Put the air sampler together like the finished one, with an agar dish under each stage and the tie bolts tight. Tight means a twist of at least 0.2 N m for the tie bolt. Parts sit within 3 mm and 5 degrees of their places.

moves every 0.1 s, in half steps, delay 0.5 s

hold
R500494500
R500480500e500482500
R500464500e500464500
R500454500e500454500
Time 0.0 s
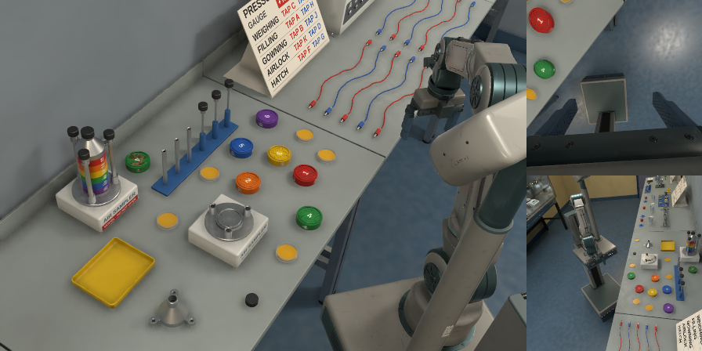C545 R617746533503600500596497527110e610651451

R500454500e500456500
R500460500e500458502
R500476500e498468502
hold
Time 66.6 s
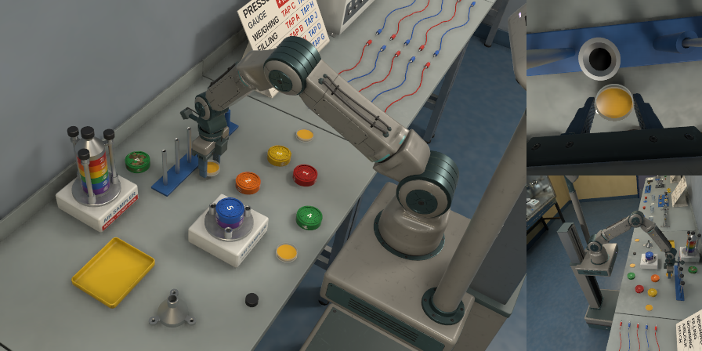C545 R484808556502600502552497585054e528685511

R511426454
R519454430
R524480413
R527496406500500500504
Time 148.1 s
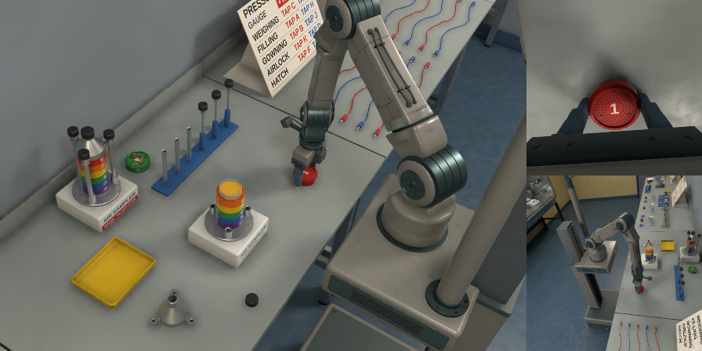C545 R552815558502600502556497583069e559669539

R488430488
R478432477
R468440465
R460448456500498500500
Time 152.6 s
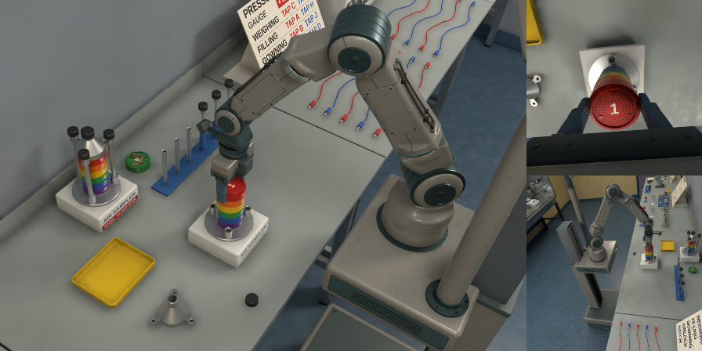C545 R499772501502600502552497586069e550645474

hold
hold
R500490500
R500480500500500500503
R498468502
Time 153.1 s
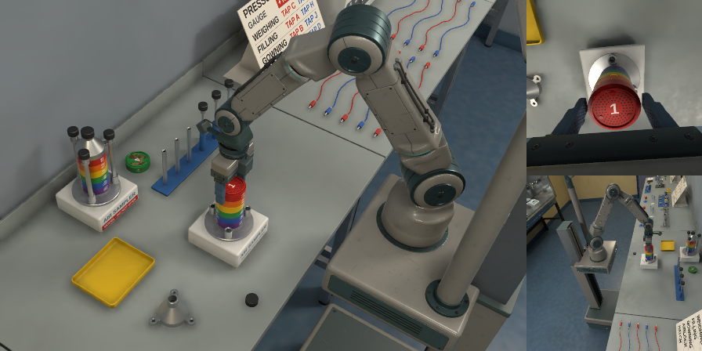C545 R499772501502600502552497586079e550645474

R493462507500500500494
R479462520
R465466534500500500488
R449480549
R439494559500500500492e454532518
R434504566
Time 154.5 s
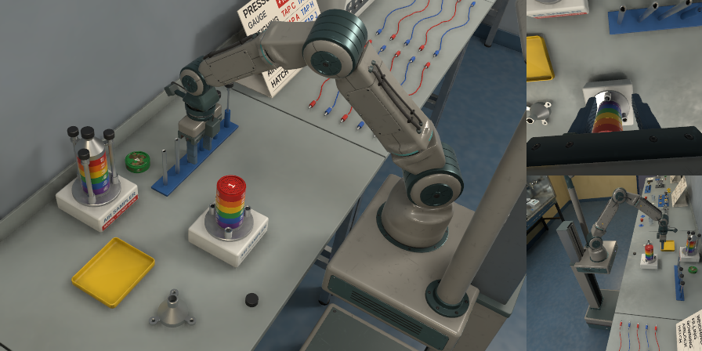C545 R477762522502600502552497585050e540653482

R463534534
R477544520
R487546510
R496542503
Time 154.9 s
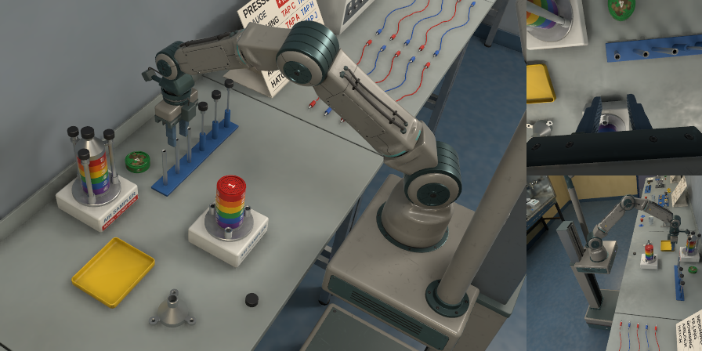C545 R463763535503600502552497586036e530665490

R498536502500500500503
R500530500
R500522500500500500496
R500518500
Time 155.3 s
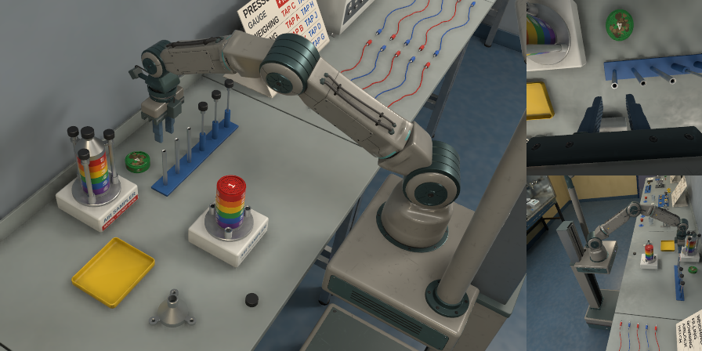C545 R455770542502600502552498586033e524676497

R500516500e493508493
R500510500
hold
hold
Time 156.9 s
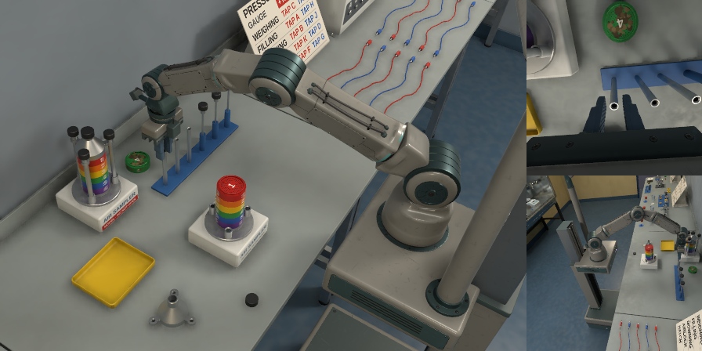C545 R454786543502600502552497586024e520684498

R502498500500500502476
hold
R500500500
hold
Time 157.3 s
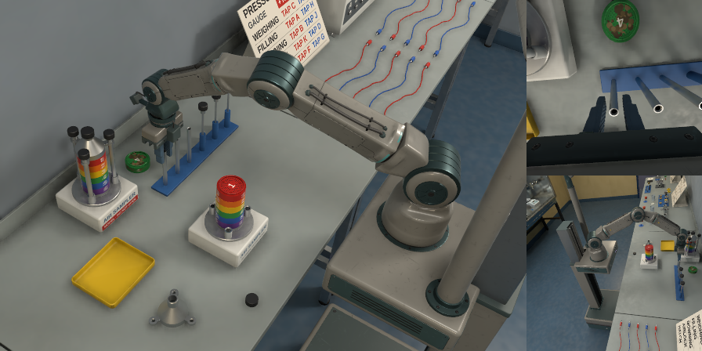C545 R454789543502600503552497586024e519686498

hold
hold
hold
hold
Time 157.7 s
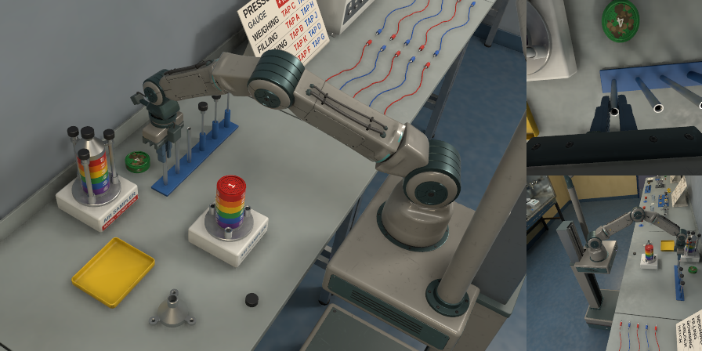C545 R454789543501600503552497586011e519686498

R500496500
R500490500
R500480500
R500472500
R500462500
R502454500
R502448500
R500444498
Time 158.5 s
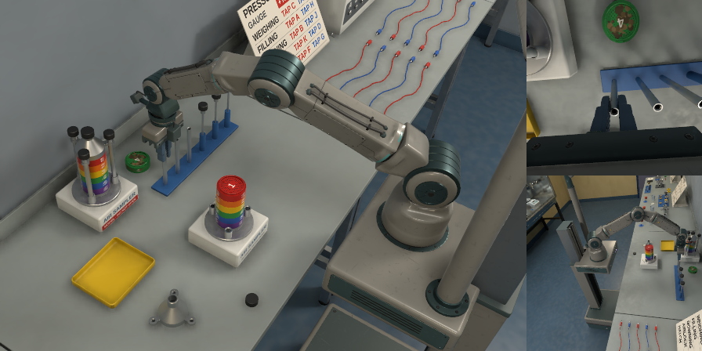C545 R454788543501600503552497586011e519685498

R500446498
R500450500
R500458500
R500464500
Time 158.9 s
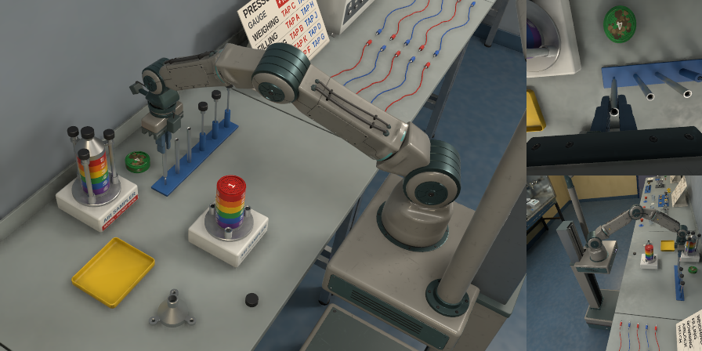C545 R454779543501600503552497586011e521681497

R500472500
R500476500
R500486500
hold
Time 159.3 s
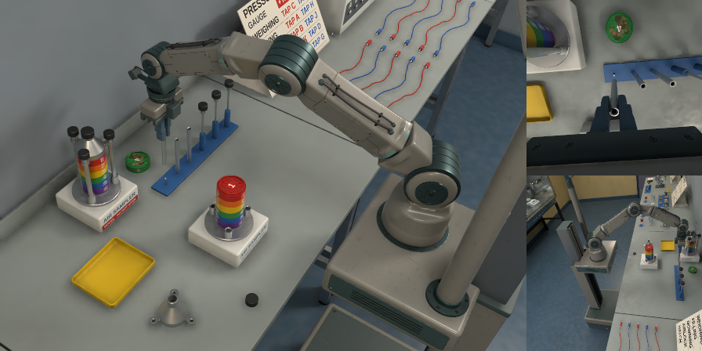C545 R454768543501600503552497586011e524676496

hold
R507500493
R516500485498500498500
R522500476
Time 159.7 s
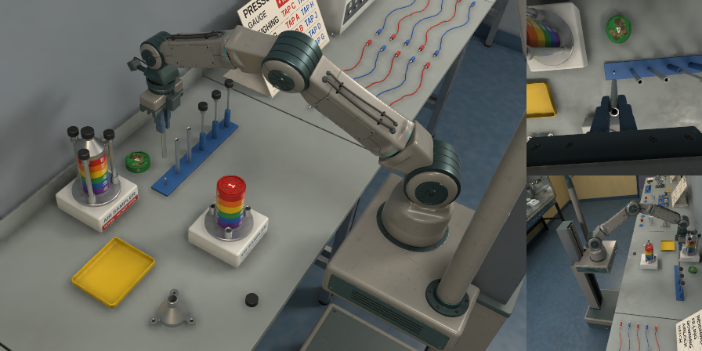C545 R454762543501600503552497586011e525673496

R525502469
R534502460
R543502450
R548502446e528460459
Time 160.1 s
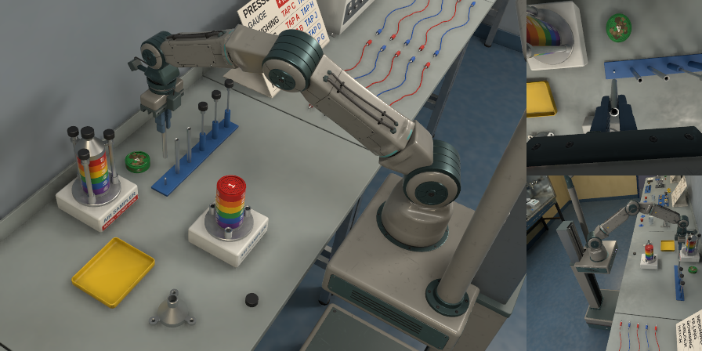C545 R455762542502600503552497586011e526672496

R548502446
R546502446
R548502447
R548502447
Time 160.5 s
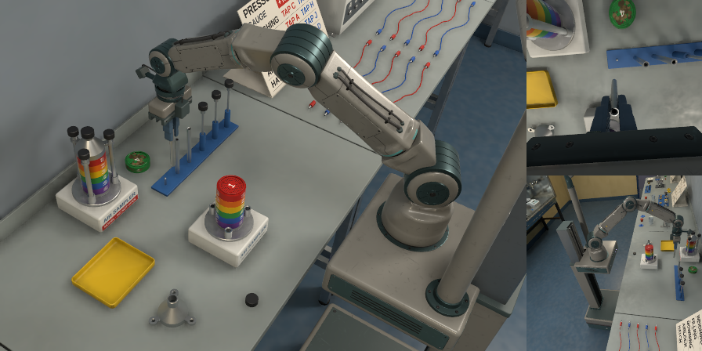C545 R461763534502600502552497586011e529666491

R544502448
R541502455
R539502463
R536502472
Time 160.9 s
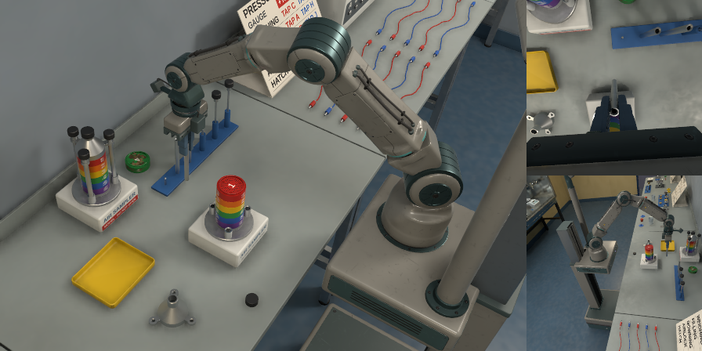C545 R472764523502600502552497586011e535658483

R531506477
R524510484
R518512489
R511510494
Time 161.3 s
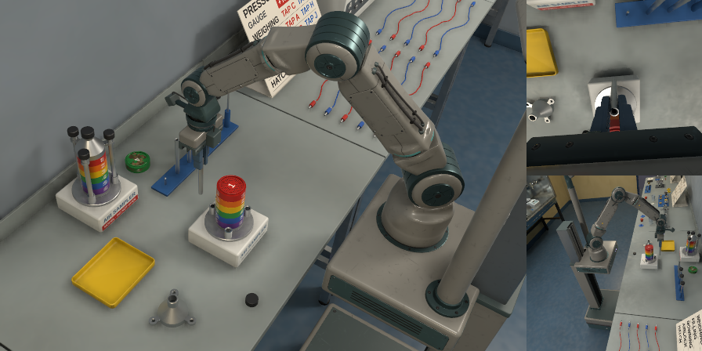C545 R481764512502600502552497586011e542651478

R504510497
hold
hold
hold
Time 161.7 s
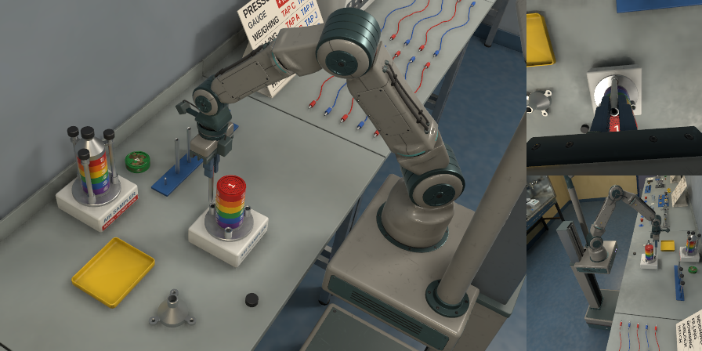C545 R487766508502600502552497586011e546648476

R502502502
R502504502
R502506500
R500508500
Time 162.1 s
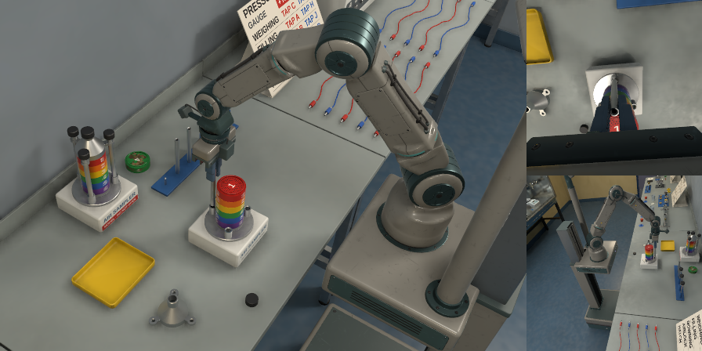C545 R488767507502600502552497586011e546648475

R500508500
R500506500
R502506500
R500506500
R500504500
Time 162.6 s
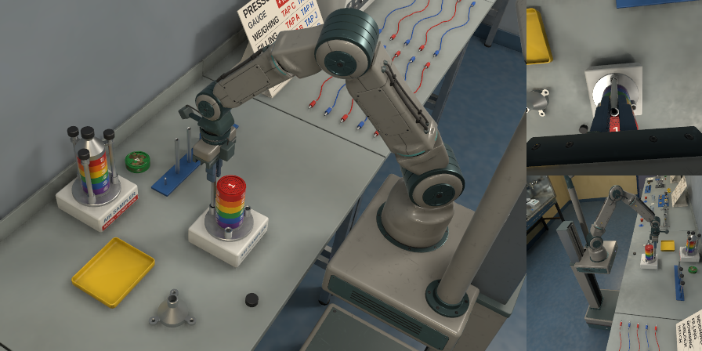C545 R488768507502600502552497586011e545648476

R500502500
hold
hold
R500504500
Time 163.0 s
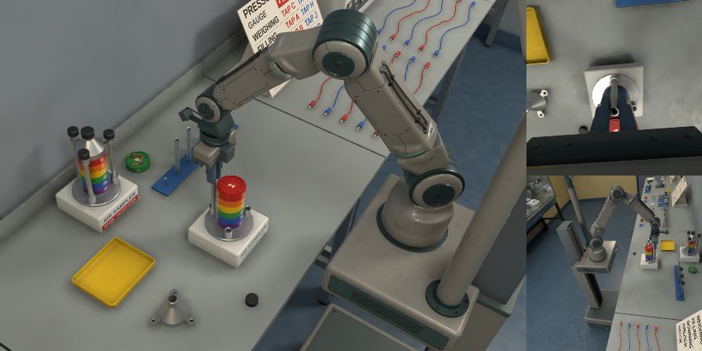C545 R488770507502600502552497586011e545649476

R500506500
R500508500
R500508500
R500508500
R500506500
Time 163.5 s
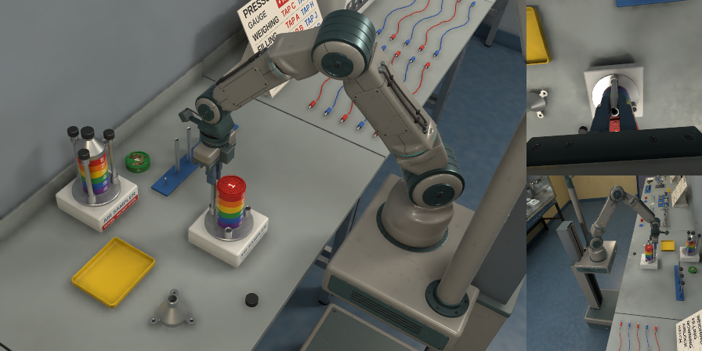C545 R488770507502600502552497586011e544649476

R500506500
hold
hold
R500508500500500500514
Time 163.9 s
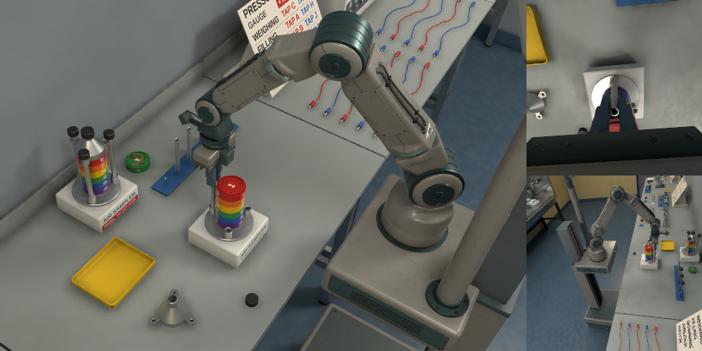C545 R488772507502600502552497586011e543650476

R500508500500500500513
hold
hold
hold
hold
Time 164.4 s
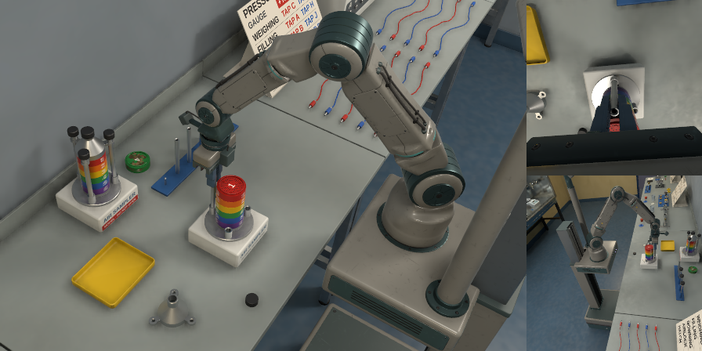C545 R488772507502600502552497586011e543650476

hold
R500490502
R500478502
R500466500
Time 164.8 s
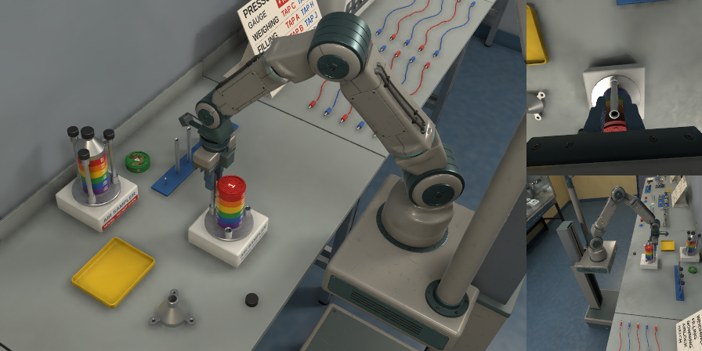C545 R488773507502600502552497586024e543650476

R498460502
R492454513500498500500
R486452527500494500504
R475468547500490500500e490508514
R464490565500488498500
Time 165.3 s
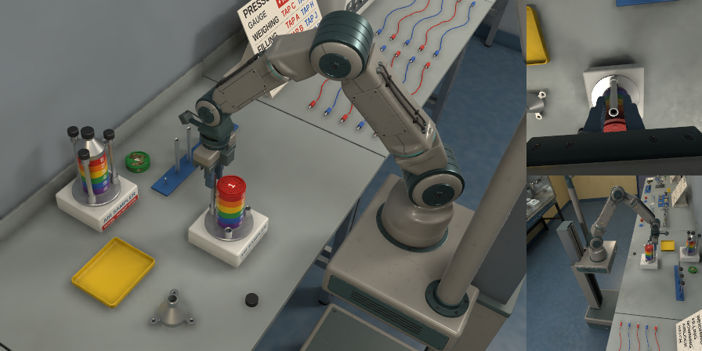C545 R488771507502600502552497586024e544649476

R457504572500486498500
R457508574500486500500
R459508574500484502500
R458508576500484502500
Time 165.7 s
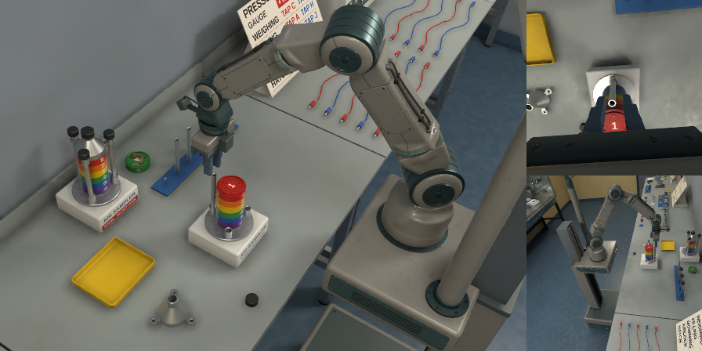C545 R486762510502600502550497587027e548646477

R458508576500486500500
R459508574500486500504
R463508569500486502500
R466510564500486502497
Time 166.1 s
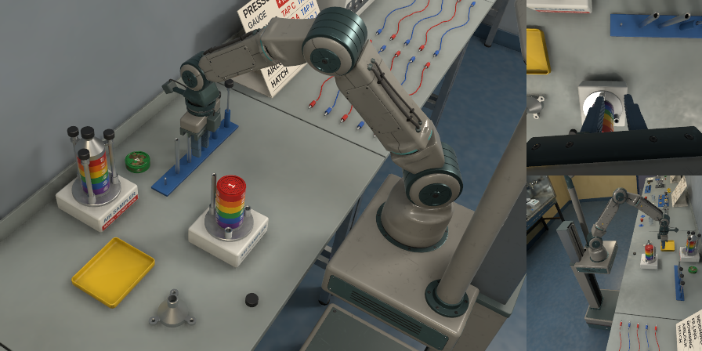C545 R478761524503600502541497591028e541652484

R469518556500488500500
R473528545500492500500
R483540531500494500500
R491546518
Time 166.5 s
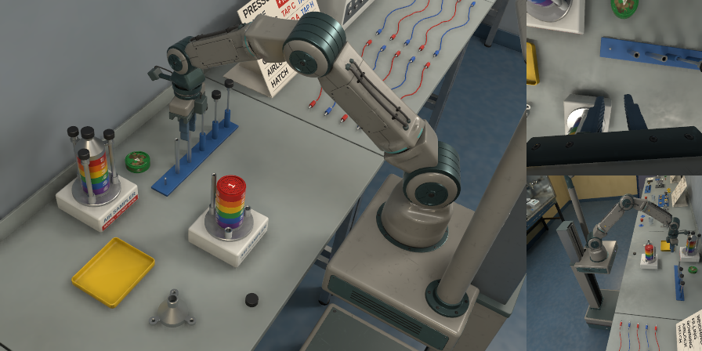C545 R469763540502600502531497595033e533662494

R497544509
R498538500
R500530498
R502526500
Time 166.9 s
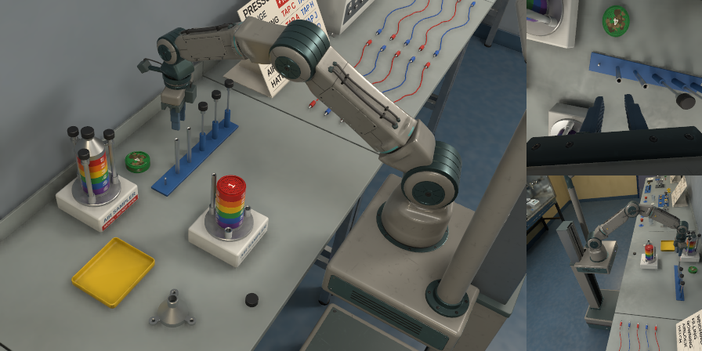C545 R462767552502600502523498597030e528672503

R502520500
R500516500
hold
hold
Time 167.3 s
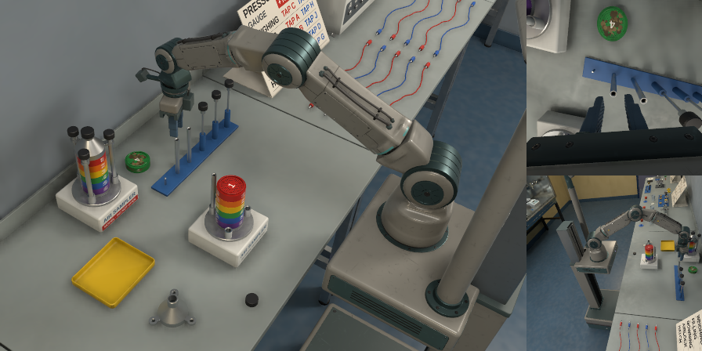C545 R461776554502600502521498598030e526678506

hold
R500508500500500502503
R500518500500500502496
R502526500
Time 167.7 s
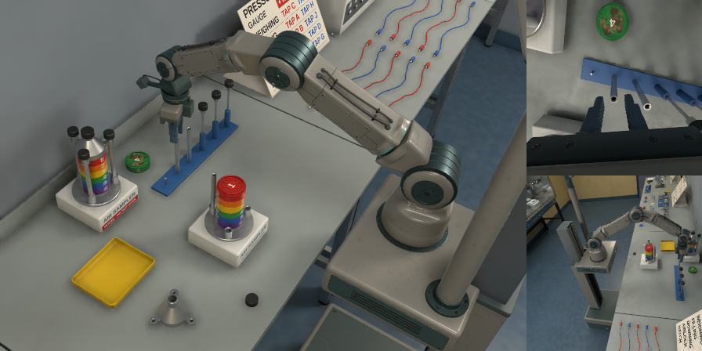C545 R461780554502600502521498598030e525680507

R500528500
R500524500
R500518500502500500497
R500514500
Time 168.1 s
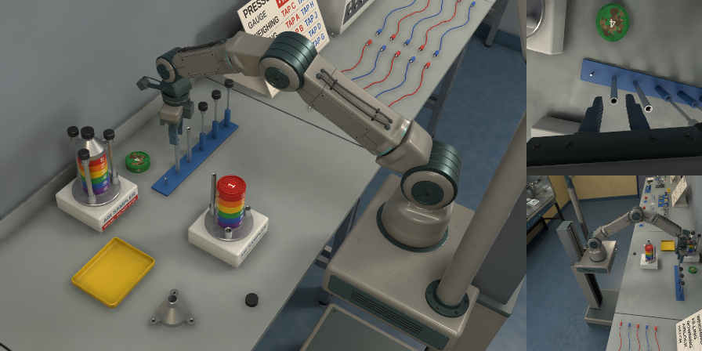C545 R461782554501600502521498598032e525681507

R500514500
hold
hold
R500500500500500500478
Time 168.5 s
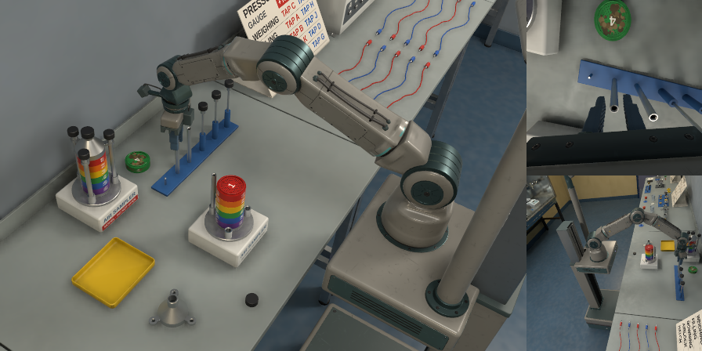C545 R461787554501600502521498598022e524683508

hold
hold
hold
hold
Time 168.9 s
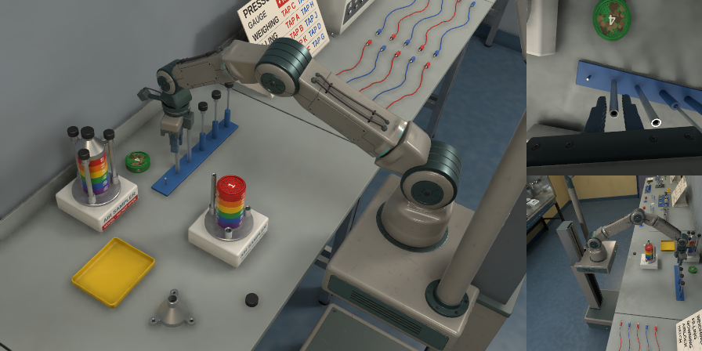C545 R461789554501600503521497598023e523685508

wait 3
R500496500
R500490500e499496492
R500480500
R500472500
R500462500
R500452500
R500438498
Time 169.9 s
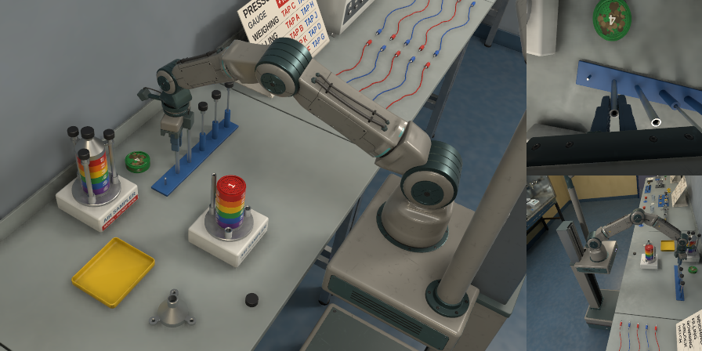C545 R461789554501600503521497598011e523685508

R502430498498498500500
R514436490498494500500
R531452479500490500500
R543474469500486500500
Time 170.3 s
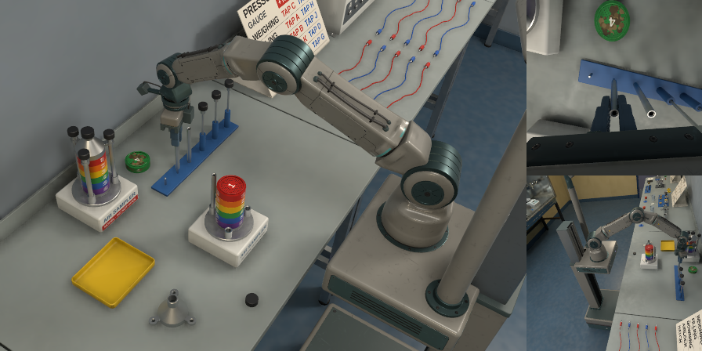C545 R461784554501600503521497598011e524682506

R549488464500482498500
R551496463500482498500
R550498461500482500500
R550498459500482500500
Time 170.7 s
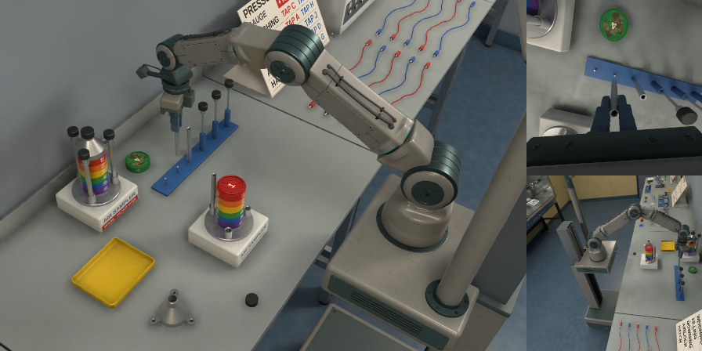C545 R462770553501600502519498598011e528674505

R550496461500482500500
R552496461500482498500e531464477
R552498461500482498500
R550498461500482500500
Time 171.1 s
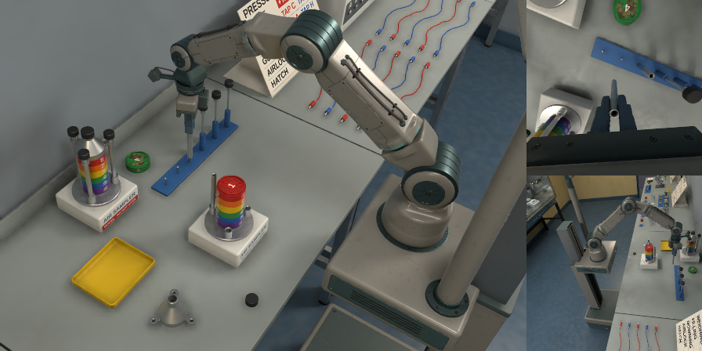C545 R472767546501600503508497600011e535663500

R551498463500482500500
R552496461500482498500
R550496461500482498500
R550498461500482500500
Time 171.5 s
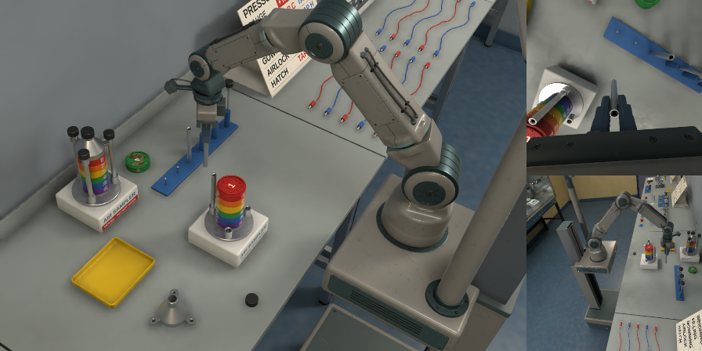C545 R483766537500600503494497600011e542654496

R550498461498482500500
R550496461500482500500
R551496463500482500500
R551498463500482498500
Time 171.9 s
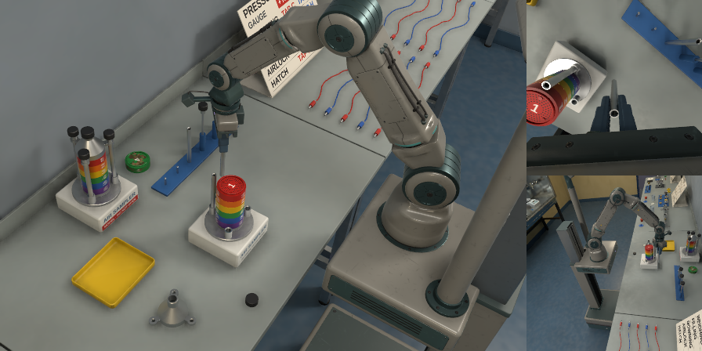C545 R494766529500600503481497598011e549647492

R549498464500482498500
R536498462500484500500
R522500462500486500500
R496504466
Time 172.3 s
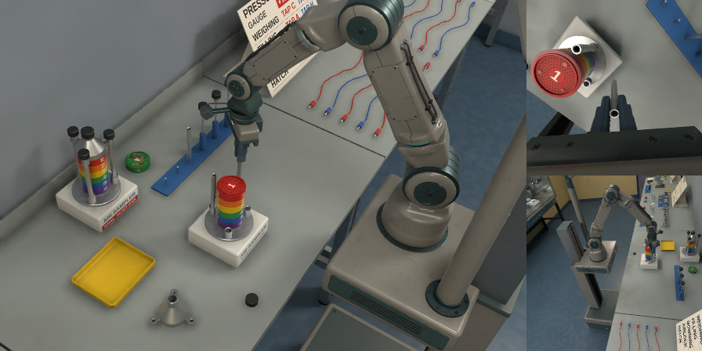C545 R504765520499600503468497595011e558641489

R477506473
R470508481
R478512487498498500500
R487512494
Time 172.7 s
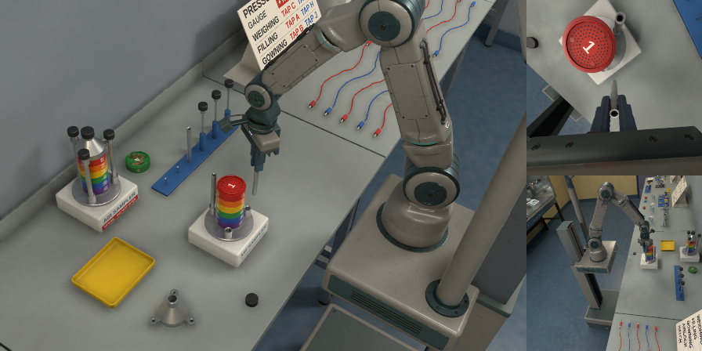C545 R514765512499600503456497590011e565637486

R494510499
hold
hold
hold
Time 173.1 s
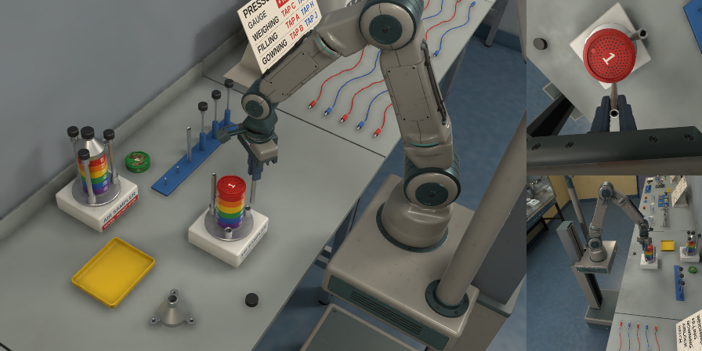C545 R512766506500600503453497588011e563637484

R502502500
R502504498
R502506498
R500506500
